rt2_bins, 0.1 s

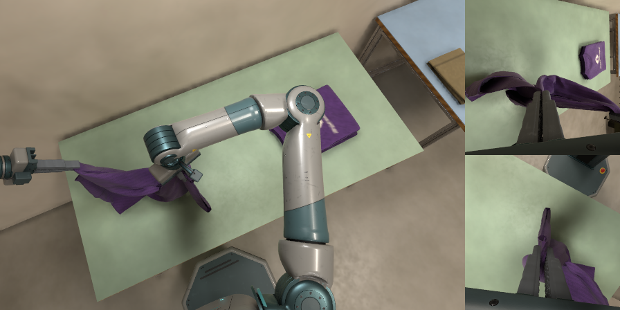R 489 -95 409, 0 0 -100, -31 95 0, 8. L 663 210 416, 0 -64 -77, 0 -77 64, 3. Base. Camera 214 -159 1234, 31 -11 -94, -41 -91 -3

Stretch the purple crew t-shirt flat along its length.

0 128 128 128 128 128 128 240 128 128 128 128 128 128 255 128 128 128
